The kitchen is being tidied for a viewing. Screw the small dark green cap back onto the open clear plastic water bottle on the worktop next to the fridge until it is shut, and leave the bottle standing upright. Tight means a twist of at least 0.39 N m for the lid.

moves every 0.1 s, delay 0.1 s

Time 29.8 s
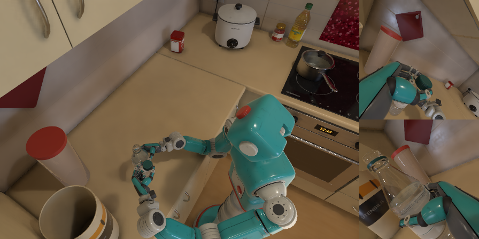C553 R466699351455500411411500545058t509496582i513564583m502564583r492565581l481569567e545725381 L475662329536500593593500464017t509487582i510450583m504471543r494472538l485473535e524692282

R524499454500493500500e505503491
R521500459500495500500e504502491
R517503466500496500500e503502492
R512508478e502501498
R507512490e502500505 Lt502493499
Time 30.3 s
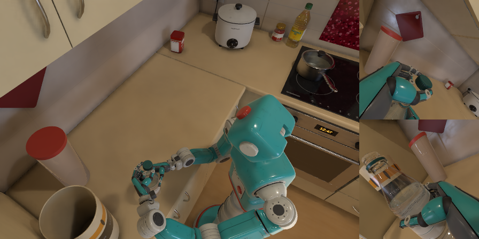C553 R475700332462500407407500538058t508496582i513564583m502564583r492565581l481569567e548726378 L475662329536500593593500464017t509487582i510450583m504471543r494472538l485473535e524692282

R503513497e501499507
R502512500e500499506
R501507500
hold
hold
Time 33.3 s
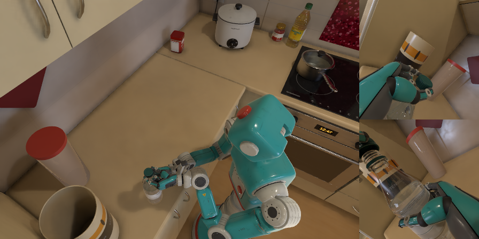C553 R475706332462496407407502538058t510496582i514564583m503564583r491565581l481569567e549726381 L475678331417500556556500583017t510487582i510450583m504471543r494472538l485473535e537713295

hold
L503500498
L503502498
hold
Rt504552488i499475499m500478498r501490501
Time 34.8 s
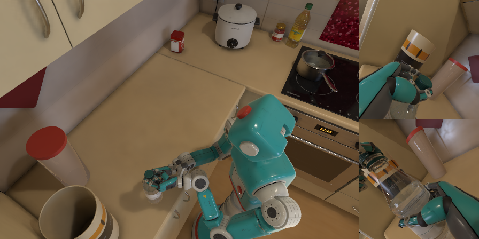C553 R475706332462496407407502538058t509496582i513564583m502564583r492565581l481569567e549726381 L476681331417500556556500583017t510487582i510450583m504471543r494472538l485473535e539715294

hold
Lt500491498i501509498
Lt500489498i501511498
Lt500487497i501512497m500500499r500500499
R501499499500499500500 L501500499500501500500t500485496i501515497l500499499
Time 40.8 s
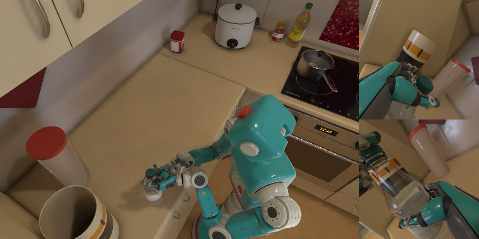C553 R475706333465496406406502535058t509495582i513563583m502563584r491563581l481569567e549725381 L475681332413500550550500587040t510503582i510435583m504472549r494473544l486475539e538714295

Lm501499500
R501499499
hold
R502500499t502539497i500484501m500485499r500494501
Rt500511502i500495501m500496500r500498500 L501499499
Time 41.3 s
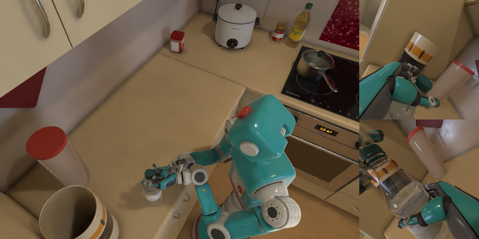C553 R475706332463496407407502537058t510496582i513564583m502563584r491564581l481569567e551726377 L475681332412500547547500588041t510503582i510435583m505471549r494473544l486475539e537713297

R501500497501500500500t500498500i500501500m500501500r500501500l500501499 L501499497m499501500e496497493
R501499495502500500500t500497499i500502500m500503500r500503500l500504498 L501500496e495495490
R501499493503500500500t500496498i500504499m500505499r500505499l500506496 L500500495e496496491
R501499493503500501500t499491496i500510495m500511495r500509496l499507494 L500499496e498497495
R501499494t499492496i500510494m500510494r500510495l500503498 L501499497m500500501
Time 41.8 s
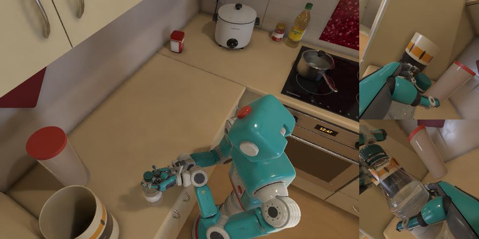C553 R475706331463499407407501537063t510491581i514570582m502569583r491568581l481574564e551726376 L474681330412500547547500588040t510503582i510435583m504471549r494473544l486475539e536712294

R501498496501500500500t500496497i500510493m500507496
Rt500500499i501506494
Ri500500499r501501500l500499500
Rt501500500i500498501
R501500500
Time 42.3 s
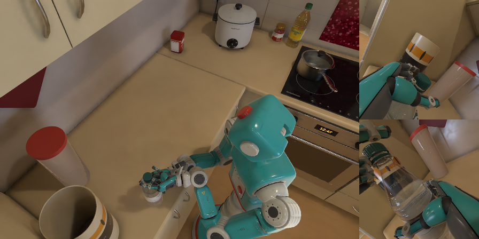C553 R475706329463500407407500537063t510486578i514579576m502577579r492577576l481575563e550726375 L474681330412500547547500588040t510503582i510435583m504471549r494473544l486475539e536712293

Rt500499500
Rt499504502i500496503m501495503r500493503l500495504 Lt500494500i500506500
L503499498
R502499499t500504502i500495503m500495503r500494503l500495504 L504499497i500505500m500500499
Ri500493503m500495502r500496501l500496503 Lt500496500i500505500
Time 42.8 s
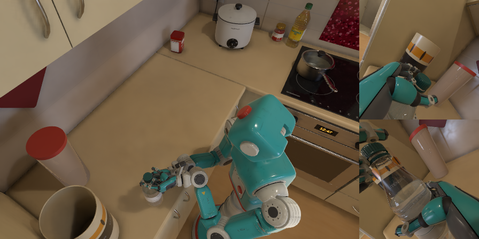C553 R475706329463500407407500537063t510488579i514574580m503573581r492571579l481570566e550726375 L475681329412500547547500588032t510498582i510440583m504471549r494473544l486475539e536712293

Rt500501501i500494503m500495501r500496501 L502500499t500496500i500506500
R502500500t500503502m500495501r500494500 Lt500496500m500500501
Rt500504502i500501500m500495500r500495500l500498501 Lt500496500i500505500
Rt500506502m500495500r500495500 Lt500496500i500505500
Rt500501501m500499500r500501500 Lt500496500i500505500
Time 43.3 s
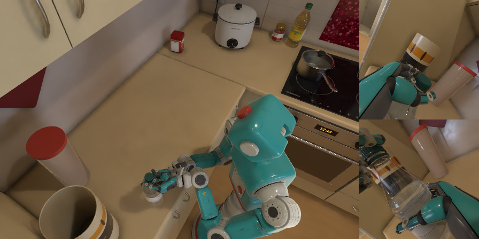C553 R475706329463500407407500537063t510490580i514571581m503567583r492566580l481567569e550726375 L475681329412500547547500588023t510493582i510448583m504472548r494473544l486475539e536712293

Rt500523503i500486503m500494500r500496501l500497501 Lt500496500i500503500
Rt502544498i499474503m500488500r500493501 Lt500496500i500499500
R501499499t504557488i499467501m500483499r500490501l500498501 Lt499496500i500499500
Rm500482499r500489501l500502499 Lt499496500
Rt503552485i500468499m500478497r500488501 Lt500496500
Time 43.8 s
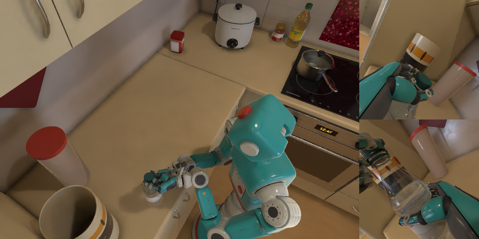C553 R475706329463500407407500537058t511499583i513567583m502566583r492566580l481565569e551726375 L475681329412500547547500588018t510487582i510447583m504472549r494473544l486475539e536712293

Rl501500500 Lt500495500i500501500
Rm501478497l500502499 L502499499t500499500i500501500
Lt502480493i503522495m500500499r500500499l501499499
R501499500500498500500e493499510 L501499499500504500500t505465480i506538482m500500498r500500498l501500498
R501499500500494500500e486497521 L501500498500511500500t508459468i508543470
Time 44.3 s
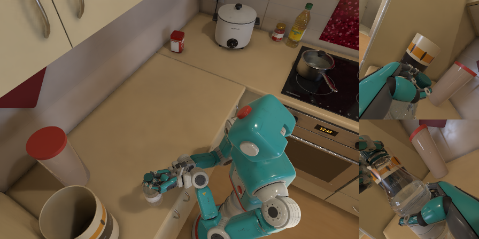C553 R475706329463500407407500537057t510498582i514565583m503565583r492565581l482568568e550726375 L475681329412500548548500588014t510483582i511448583m504471549r494473543l486474539e536712293

R500499500500490500500 L500499498500518500500m500500498r500500498l500500498
R500499500500488500500 L500499497500522500500t507461469i509544468m500500498r500500498
R501500500500487500500 L500500497500524500500t505465473i509547468m500500498l500500498e504490466
R501500500500486500500 L500500497500525500500t505468475m500500498r500500498l500500498
R501499500500486501500 L500500497500525500500
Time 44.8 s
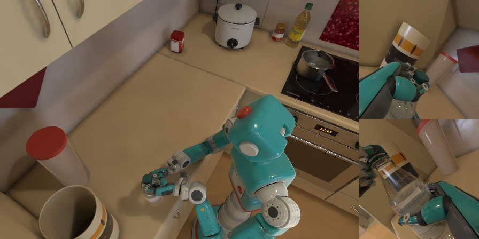C553 R475706329481500402402500519057t512498582i514566583m503565583r491565581l481568568e542723388 L475681329434501575575500566010t511476580i509442580m504471546r494473540l486474536e538711281

R501499500500486501500t500552485r501489500 L499500497501525500500
R501499499500486500500 L499500498501525500500t504468475m500500498r500500498l500499499
R501499499501486500500 L499500498500526500500
R500499500501487501500 L500500498500526500500
R499499502500488501500e466450511 L499500498500525500500
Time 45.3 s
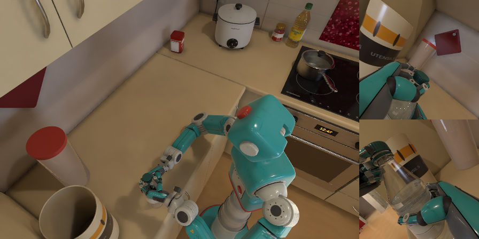C553 R475706329507500400400500493057t512498582i513566583m502565583r491564581l481568568e527707403 L475682329473501596596500527010t512476580i510442579m504470544r494473538l486473534e539700266

R499499502500488500500t498552485r502489500 L498499498501524500500m500500498r499499500l500499499
R501500500501487500500 L497499496501523500500e483434501
R501500500501486501500 L498499495500522500500
R502500499500486501500 L500500499499524500500
R502500499501487501500 L500500500499524500500
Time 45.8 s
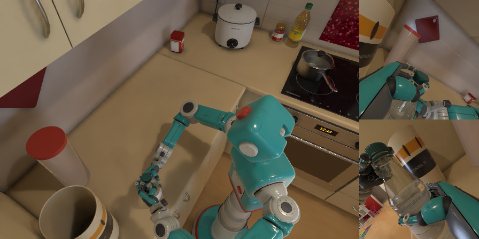C553 R474706330528499404404500472057t512498582i513566583m502565583r492564580l481568568e515688405 L475681328515499599599501485010t511477580i509442579m504470542r493472537l486472533e532672262

R502500499501488501500t497552485 L500500501499522500500t504467474i509549471r500499499
R502500498500491501500 L501500501499516499500t504466472i509549472
R503499498500495501500
hold
hold
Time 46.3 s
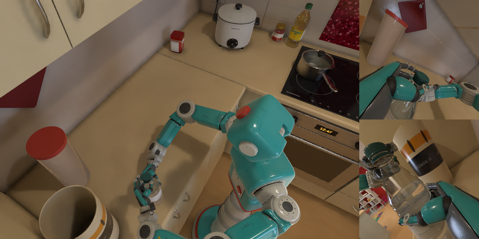C553 R474706330541500409409501459057t511498582i513566583m502565583r492564580l481568568e511684402 L474681328540500592592500460011t510477581i509443578m504470542r493472537l486472533e525668271

hold
R503500497500494501500 L503501500500503500500
R502500497500490501500 L504501500500504500500
R502500497500488501500t497551485i500470499 L504501500500505500500
R502500497500487501500 L504500501500505500500
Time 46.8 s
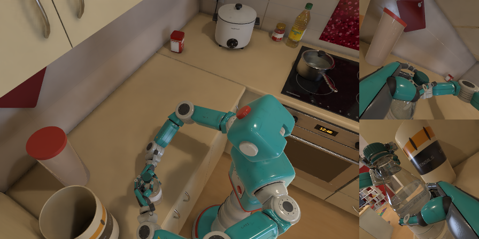C553 R474706330548500412412501452057t510498582i514565583m503565583r492564580l481568568e510684400 L475681328542500591591500458011t509477580i509443578m504470542r493472537l486472533e525668272

R502499497499487501500 L504500501500505500500
R502499497500488501500 L504501500500505500500
R503500497500492501500
L504500500
hold
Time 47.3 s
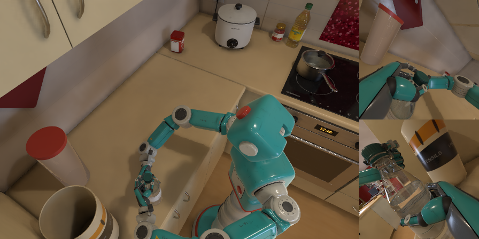C553 R474706330562500421421501438057t509498582i514566583m503565583r492565580l481568568e506683394 L476681327547500588588500453011t509477581i510443578m504470542r493472537l486472533e524668273

hold
Lt507466471i508550473
Lt503479489i505536490
Lt499500500i502516499
Lt500502500i500498500
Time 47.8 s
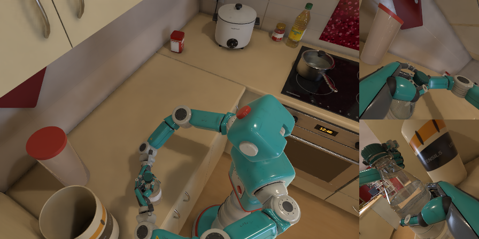C553 R474706330562500421421500438057t508498582i514565583m503565583r493565580l481568568e506683394 L476681328547500588588500453012t509479581i510444578m504470542r493472537l486472533e524668273

Rt501551486i500471499m500479498r500488501 Lt500500499i500492500
Lt500511499i499485501m500500502r500500501l500500501
Lt501524499i500485502m500500504r500502502l500501502
Lt501522500i500492503r500501503l500501504
Rt503552486i498473499 Lt501512500i500501502m500500504r500502503l500501502
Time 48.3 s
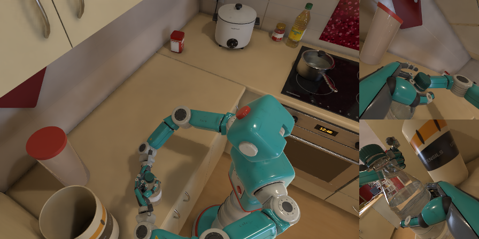C553 R474706330563500422422500437057t507497582i515564583m503564583r493565581l481568568e506683394 L476682328548500588588500452042t509502582i510429581m504471545r493473539l485473535e524669274

Li500505502m500500503r500500504l501502502
Lm500501503l501501502
Rt504551487r500489501 Ll501500503
R502500499500500500500 Lr500500501
L501499493r500500501l500500501
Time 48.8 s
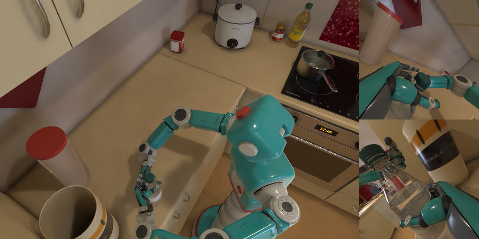C553 R474706330563500422422500437057t508497582i514564583m503564583r492565581l481568568e506683394 L476682328548500588588500452042t510504582i509434583m504472549r493473543l486474539e524669274

Rt505551487 L497499482500498500500
L498499474500494500500
L507497472501489500500
R502493500500501500500 L515496474501485500500
R501481504500503500500 L519496477500483500500
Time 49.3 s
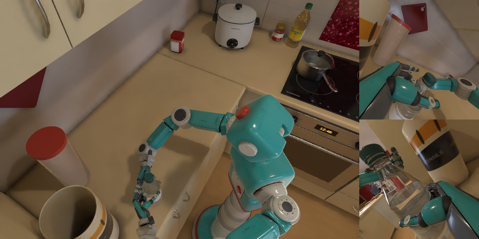C553 R474705330563500422422500437057t507497582i513564583m502564583r492565581l481568568e506683394 L476681316535499594594500465042t510504582i509434583m504472549r493473543l486474539e530667264

R497477513500508500500 L519496479500483501500
R492483526500514500500t507551487r500490501 L520496480500483501500
R489491533500518500500 L520496480500484500500
R488496534499519500500 L520496479500486500500
R489498531500520500500 L516497483500490500500
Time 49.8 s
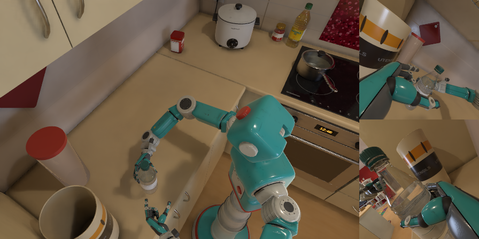C553 R469699340545500411411500455057t507497582i513564583m502564583r491565581l481568568e511679404 L484679306509500600600500491042t510504582i509434583m504472549r493473543l486474539e545667251

R490499529500520500500t507552486 L509498491500495500500
R491499527500520500500 L503499498
R491499526500519500500
R492499526500519500500
R493499525500520500500
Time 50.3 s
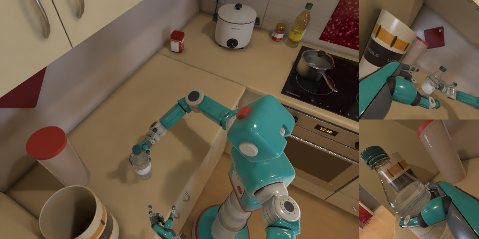C553 R462699355511500401401500489057t509497582i513564583m502564583r491564581l481568568e520679413 L486679303502500600600500498042t510504582i509434583m504472549r493473543l486474539e552667248

R493499525500520500500
R492499525500519500500
R491499525500519500500
R491498525500520500500
R491498526500520500500
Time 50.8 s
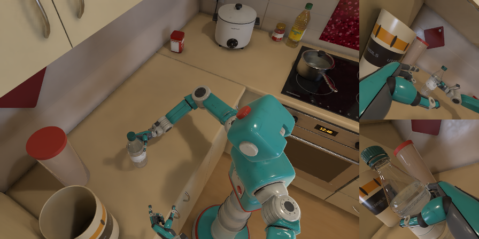C553 R456699370472500404404500528057t509497582i513564583m502564583r491564581l481568568e528680419 L486679303502500600600500498042t510504582i509434583m504472549r493473543l486474539e551667248

R490498528500520500500
R489499530500519501500
R488501531500518501500
R490505525500514500500
R494510515500508500500
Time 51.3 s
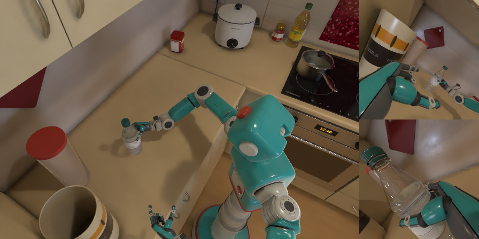C553 R449700386444500417417500556057t509497582i513564583m502564583r491564581l481568568e529680419 L486679303502500600600500498042t510504582i509434583m504472549r493473543l486474539e551667248

R498513506
R501512501500501500500
R502509499
hold
hold
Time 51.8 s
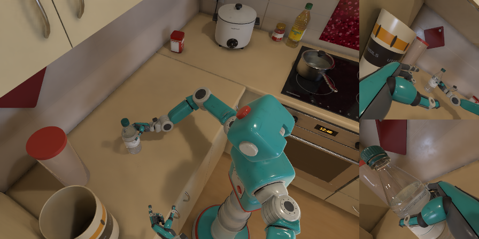C553 R448706388441500419419500559057t510497582i514565583m502564583r491564581l481568568e528682418 L486679303502500600600500498042t510504582i509434583m504472549r493473543l486474539e551667248

hold
hold
hold
R501500498t504541494i499480501m500484499r500493501
Rt501514501i500493501m500495500r500498500
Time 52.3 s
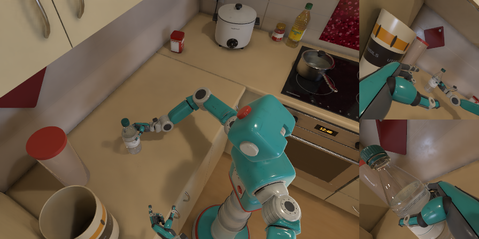C553 R448706388441500419419500559057t510497582i514565583m503564583r492564581l481568568e528683418 L486679303502500600600500498042t510504582i509434583m504472549r493473543l486474539e551667248

Rt500499500i500501500m500501500r500501500l500501499
Rt499497500i500502500m500503500r500503500l500503498
Rt499496499i500504499m500505500r500505499l500505496
Rt500490496i499515491m500517491r500516492l499512490
Rt499482487i499522483m500520487r500518490
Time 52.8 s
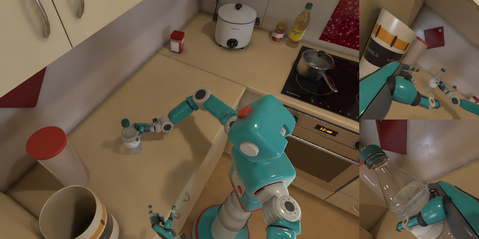C553 R448706388441500419419500559063t510491581i514570582m503569583r492569580l481572565e528683418 L486679303502500600600500498042t510504582i509434583m504472549r493473543l486474539e551667248

Rt499481482i500518485m500515489l499508493
Rt499489488i500507493m500508494r500508494l499504495
Rt500498497r500504496
R502499500
Rt501500501
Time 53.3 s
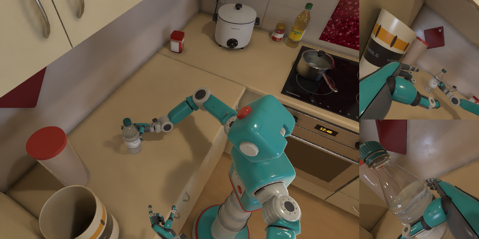C553 R448706387441500419419500559063t510475569i514588569m503588571r492587569l480582555e528683418 L486679303502500600600500498042t510504582i509434583m504472549r493473543l486474539e551667248

R503499501i500499501
R508497509
R515495519
R523493529
R528492535
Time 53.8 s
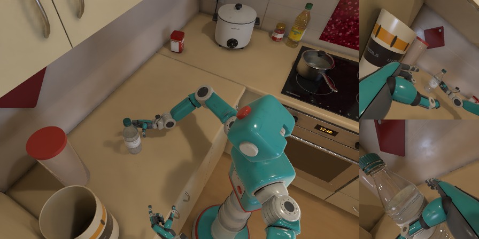C553 R452705393441500419419500559063t510475570i513587570m503588571r492588568l480583555e531681420 L486679303502500600600500498042t510504582i509434583m504472549r493473543l486474539e551667248

R527493534
R522494529
R513496516
R506497505
hold
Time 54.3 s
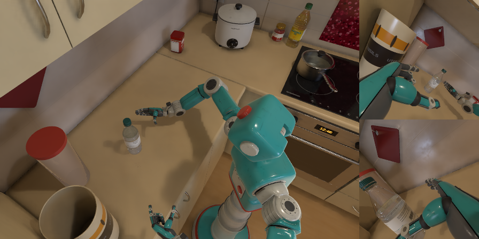C553 R462702407441500419419500559063t510475570i513587570m503588571r492588568l480583555e539673424 L486679303502500600600500498042t510504582i509434583m504472549r493473543l486474539e551667248

hold
hold
hold
hold
hold
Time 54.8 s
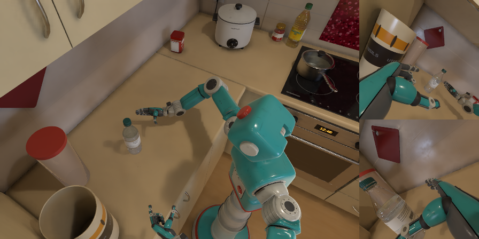C553 R462702407441500419419500559063t510475570i513587570m503588571r492588568l480583555e540673424 L486679303502500600600500498042t510504582i509434583m504472549r493473543l486474539e551667248

hold
hold
hold
hold
hold
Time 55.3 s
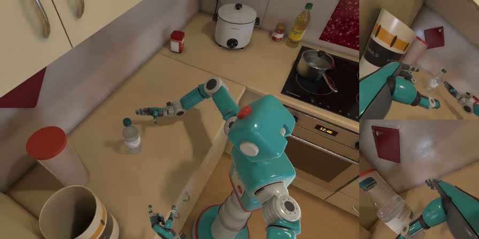C553 R462702407441500419419500559063t510475570i513587570m503588571r492588568l480583555e540673424 L486679303502500600600500498042t510504582i509434583m504472549r493473543l486474539e551667248

done
